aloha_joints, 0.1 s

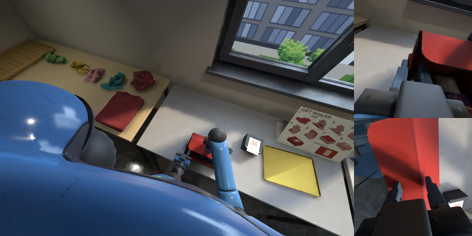R joints -31 3 104 -4 -100 -61, 428 -24 975, 14 0 -99, 99 2 14, 52. L joints -52 -20 79 -100 -53 122, 398 97 906, 98 3 -19, 4 -100 2, 24. Torso joints 834. Base. Camera 92 30 1746, 48 23 -85, 43 -90 0
[-0.903, -0.355, 1.380, -1.742, -0.932, 2.128, 0.25, -0.543, 0.053, 1.818, -0.073, -1.749, -1.063, 0.55, 0.834, 0.000, 0.000, 0.000]

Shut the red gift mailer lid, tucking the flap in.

[-0.940, -0.388, 1.424, -1.684, -0.951, 2.070, 0.25, -0.543, 0.053, 1.817, -0.073, -1.747, -1.063, 0.55, 0.834, 0.000, 0.000, 0.000]
